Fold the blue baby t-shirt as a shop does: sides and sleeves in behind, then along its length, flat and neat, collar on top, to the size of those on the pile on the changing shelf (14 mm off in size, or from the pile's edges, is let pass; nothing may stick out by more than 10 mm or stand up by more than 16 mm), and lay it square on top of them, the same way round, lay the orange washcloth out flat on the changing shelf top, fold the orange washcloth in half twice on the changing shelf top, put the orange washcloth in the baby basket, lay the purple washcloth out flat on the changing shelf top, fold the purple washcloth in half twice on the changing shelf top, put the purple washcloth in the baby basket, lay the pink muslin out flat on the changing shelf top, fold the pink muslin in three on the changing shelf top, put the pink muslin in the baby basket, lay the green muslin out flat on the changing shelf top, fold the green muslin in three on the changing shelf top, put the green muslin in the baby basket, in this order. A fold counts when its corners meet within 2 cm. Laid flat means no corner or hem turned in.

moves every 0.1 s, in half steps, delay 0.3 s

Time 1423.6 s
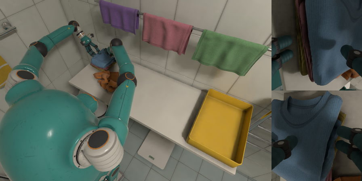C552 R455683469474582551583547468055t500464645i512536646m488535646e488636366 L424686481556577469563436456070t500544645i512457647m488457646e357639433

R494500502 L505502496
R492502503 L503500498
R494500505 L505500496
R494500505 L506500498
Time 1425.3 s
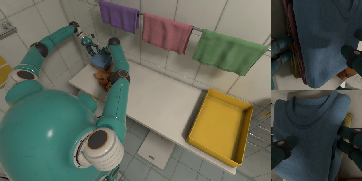C552 R452683471474582551583547468055t500464645i512536646m488537646e481633368 L426686480559574468561433458070t500544645i512457647m488457646e357640432

L504500499
Rm500500499 L504500499
L505500496
hold
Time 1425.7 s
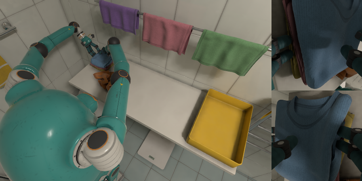C552 R452682471474582551583547468055t500464645i512536646m488536647e481633368 L427686480559574468561433458070t500544645i512457647m488457646e357640432

R500498500 L503500498
L504500499
L505500496
L505500496i500502500
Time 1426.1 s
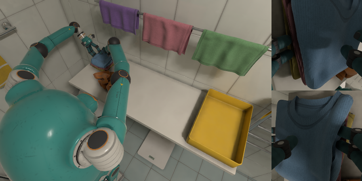C552 R452683471474582552583547468055t500464645i512536646m488536646e481633368 L427686479559574468561433458070t500544646i512457647m488457646e357641432

hold
L504500499
hold
hold
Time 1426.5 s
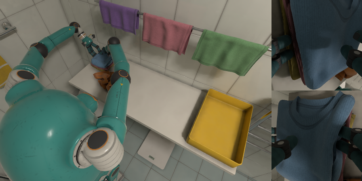C552 R452682471474582552583547468055t500464645i512536646m488536646e481633368 L428686479559574468561433458070t500544646i512457647m488457646e357641432

hold
R503500498 L494500502
R509500495 L489500506
R512500493 L486500508i500501500
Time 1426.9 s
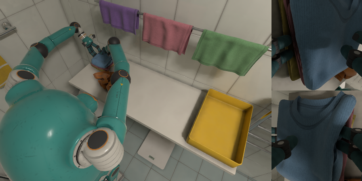C552 R452682471474582552583547468055t500464645i512536646m488536646e481633368 L429686479559574468561433458070t500544646i512457647m488457646e357641432

R512498493 L488498507i500499500
R515496490 L488496507
R517494489 L488494507
R520486489 L488478507
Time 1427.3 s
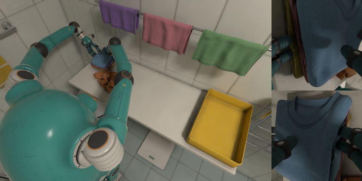C552 R454682470474582552582547468055t500464645i512536646m488536646e485634367 L426686480559574468561433458069t500544646i512458647m488457646e357640432

R520476489 L488460507
R522472485 L488448507
R523474484500498500500 L491446505501500502500t500502500i500498500m500498500
R525486480501488492500t500504500i500497500m500497500 L497458502512496506500
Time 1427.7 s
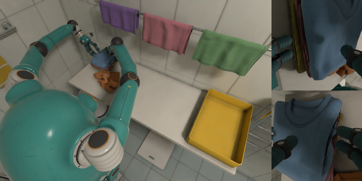C552 R458679468474582552583547468055t500464645i512536646m488536646e493635366 L424681482559574468561433457070t500544646i512457647m488457646e357638433

R524494476503478482500t500502500 L500470500523492513500t500503500i500497500m500497500
R521498468504474479500t500504500i500496500m500496500 L502478499527492514500
R518498462504472476500 L503478498528492513500t500503500i500496500m500496500
R517500453504472476500t500503500i500498500m500498500 L503482498528492513500i500497500m500497500
